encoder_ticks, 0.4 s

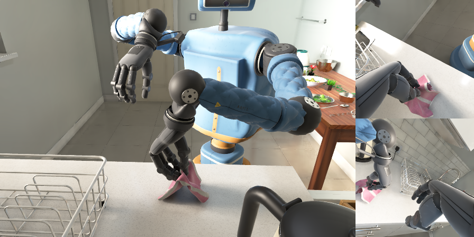R joints 112 5 -84 87 -115 78 -112, 554 100 1120, 10 6 -99, 95 30 12, 45, tips 17 16 124, 26 77 125, 6 78 125, -15 78 121. L joints 79 40 -54 80 80 -99 -29, 566 287 980, -19 34 -92, -41 83 39, 0, tips 16 -38 124, 24 -51 125, 6 -50 125, -13 -47 121. Torso joints 323. Camera 889 635 1346, -60 -67 -43, -74 67 -1
3320,2105,1093,3037,742,2941,771,45,17,16,124,26,77,125,6,78,125,-15,78,121,2951,2507,1429,2959,2958,923,1723,0,16,-38,124,24,-51,125,6,-50,125,-13,-47,121,323

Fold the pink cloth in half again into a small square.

3320,2105,1093,3037,742,2941,771,45,17,16,124,26,78,125,6,78,124,-15,78,121,3061,2453,1296,2886,2944,810,1730,0,20,-67,110,23,-33,117,6,-42,120,-13,-47,121,323
